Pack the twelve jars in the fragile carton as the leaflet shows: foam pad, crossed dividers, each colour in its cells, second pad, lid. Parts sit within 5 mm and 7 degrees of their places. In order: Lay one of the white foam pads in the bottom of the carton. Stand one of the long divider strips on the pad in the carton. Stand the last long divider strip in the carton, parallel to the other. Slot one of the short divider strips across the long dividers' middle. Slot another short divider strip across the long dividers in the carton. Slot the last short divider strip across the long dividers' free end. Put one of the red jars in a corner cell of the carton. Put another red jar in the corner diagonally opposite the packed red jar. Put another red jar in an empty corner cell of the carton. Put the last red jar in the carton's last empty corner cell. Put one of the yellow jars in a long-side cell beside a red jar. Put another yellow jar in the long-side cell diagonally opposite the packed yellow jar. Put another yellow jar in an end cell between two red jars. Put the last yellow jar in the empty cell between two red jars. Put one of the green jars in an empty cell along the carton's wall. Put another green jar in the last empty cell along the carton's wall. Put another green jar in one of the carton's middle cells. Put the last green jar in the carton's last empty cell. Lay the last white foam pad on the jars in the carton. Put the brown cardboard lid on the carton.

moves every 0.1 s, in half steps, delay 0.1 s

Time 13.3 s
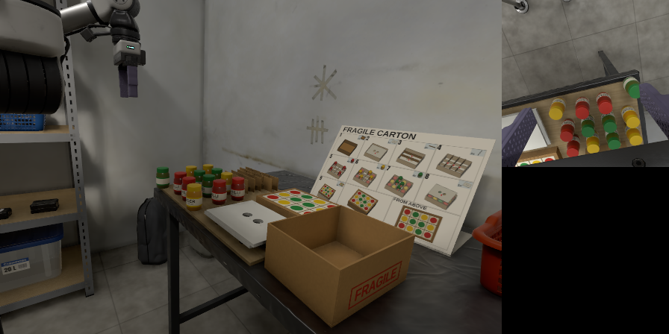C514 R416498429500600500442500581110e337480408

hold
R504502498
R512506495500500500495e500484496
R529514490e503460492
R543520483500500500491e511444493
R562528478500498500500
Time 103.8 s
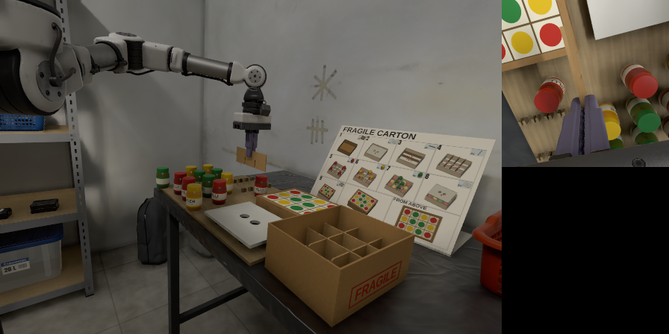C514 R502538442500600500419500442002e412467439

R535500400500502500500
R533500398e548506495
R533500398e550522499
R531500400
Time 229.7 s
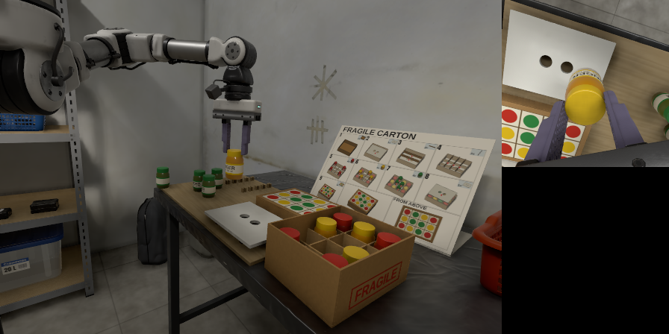C514 R492530406500600500408500539039e408465438

R559498406
R556498408
R554500408
R552502411500502500500
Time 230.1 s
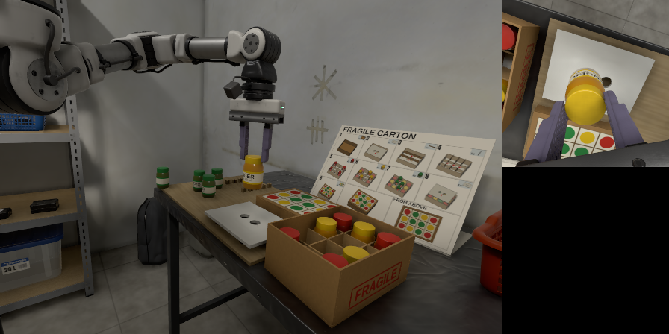C514 R504529387500600500408500539039e428466436

R552502411
R552502409
R552500409
R552500411
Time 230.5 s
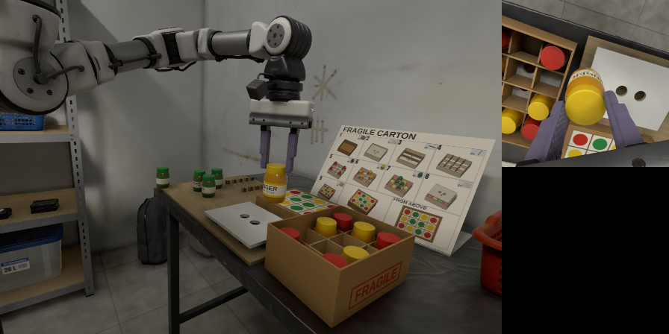C514 R515530369499600500408499540039e448465428

R548498419
R541500429
R529506450
R520512467
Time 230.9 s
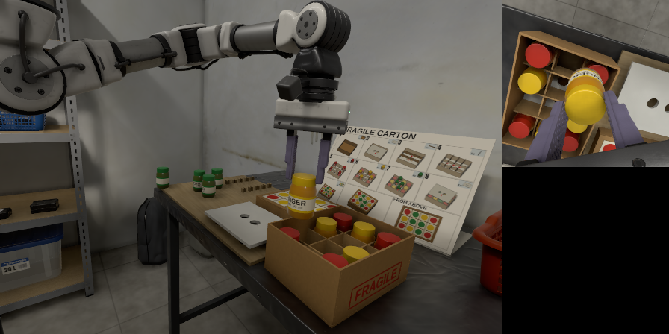C514 R525530352499600500408499540039e463465418

R511516483
R507518490
R504520494
R502524496
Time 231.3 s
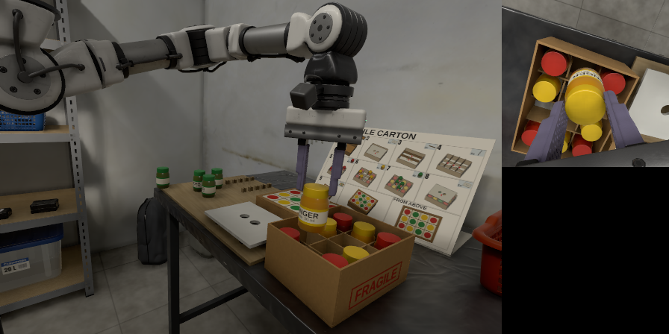C514 R528533347500600500408500540039e468467414

R500528498
R500528500
R500526500
R500526500
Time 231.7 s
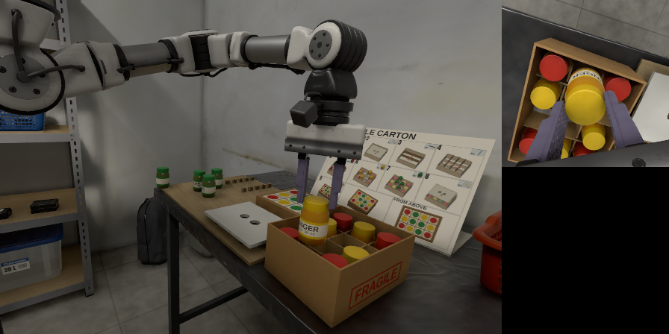C514 R528539347500600500408500540039e469469414

R500524500
R502518500
hold
R500502500
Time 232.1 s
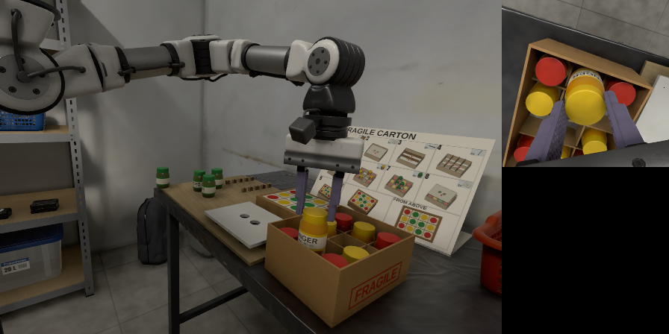C514 R528544347500600500408500540039e470472414

hold
hold
R500502500
R498504500
R498506500
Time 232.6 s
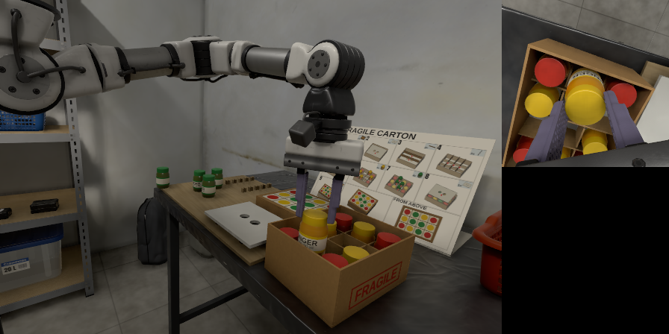C514 R528544347500600500408500540039e470472414

R500508502
R500512502
R500514500
R500516500
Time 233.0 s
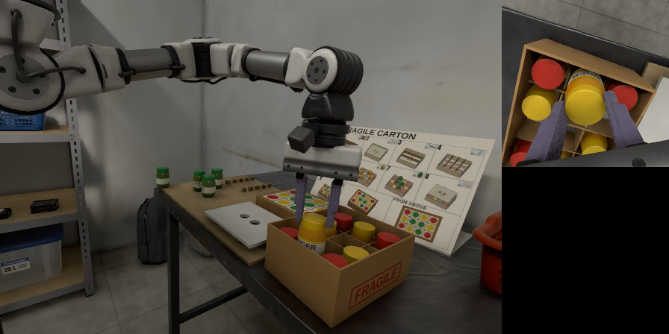C514 R528547347500600500408500540039e470473415

R500516500
R498516500
R498514500
R498514500
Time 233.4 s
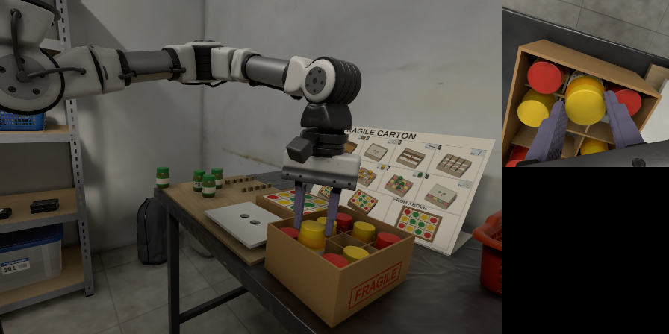C514 R528550347500600500408500540039e470475415

R500514500
R500512500
R500508500
hold
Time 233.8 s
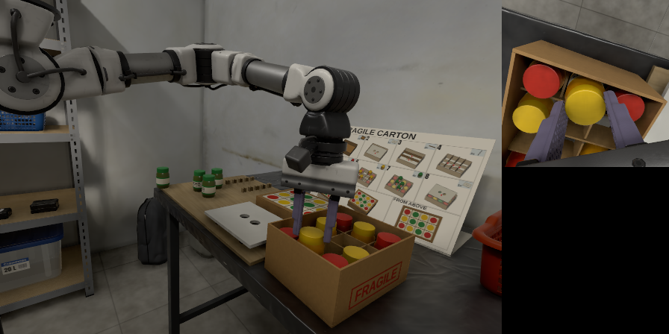C514 R528553347500600500408500540039e471476415

R500500500
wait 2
R500500500
R500502500
R500504500
R500506500
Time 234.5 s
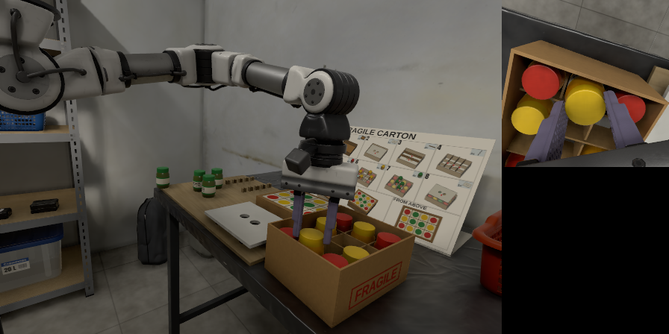C514 R528553347500600500408500540039e471476415

R500506498
R500506498
R500508500
R500510502
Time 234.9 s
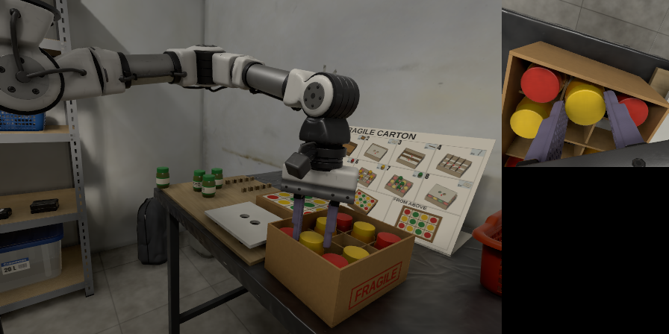C514 R528555347500600500408500540039e471477415

R500510502
R500508500
R500508500
R500508500
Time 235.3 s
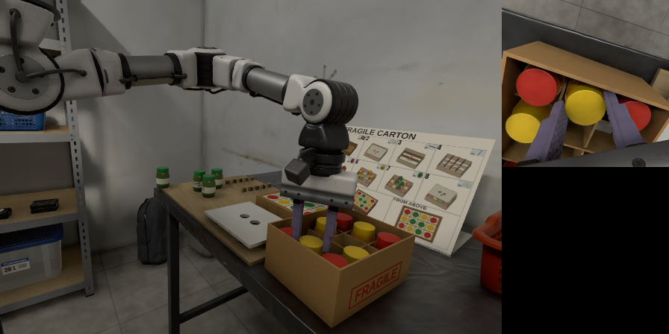C514 R528557347500600500408500540039e471478415

R500508500
hold
hold
hold
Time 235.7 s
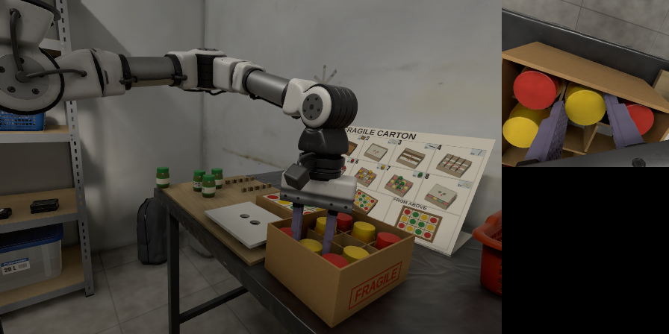C514 R528558347500600500408500540039e472479415

R500500500500500500514
R500500500500500500504
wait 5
R500496500
R500492500
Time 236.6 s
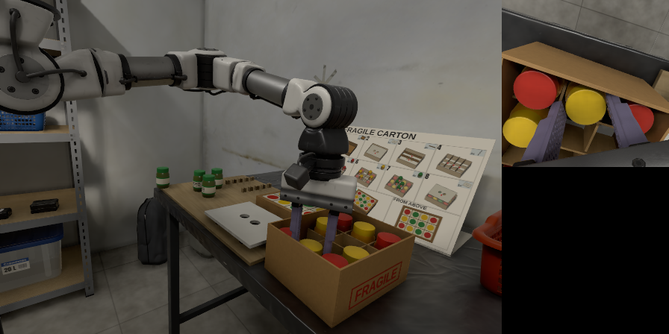C514 R528558347500600500408500540043e472479415

R500486500
R500480500
R500474500
R500472500
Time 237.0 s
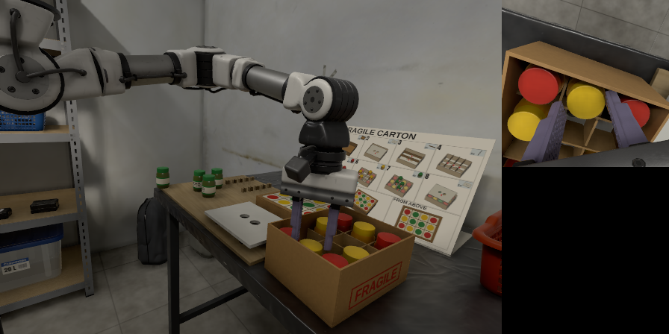C514 R528555347500600500408500540043e471478415

R498466502
R494458504
R489454515500498500500
R482460533500496500511
